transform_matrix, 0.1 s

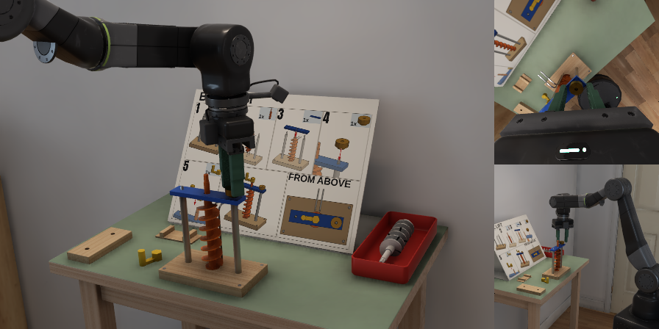R 618 -32 181, 0 0 -100, -44 -90 0, 38. Camera -67 -748 531, 68 67 -31, 69 -72 -5
matrix: 0.900 -0.437 0.004 0.618 -0.437 -0.900 0.001 -0.032 0.004 -0.003 -1.000 0.181; gripper: 0.038

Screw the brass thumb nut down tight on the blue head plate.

matrix: 0.984 -0.180 0.003 0.618 -0.180 -0.984 0.003 -0.032 0.002 -0.003 -1.000 0.180
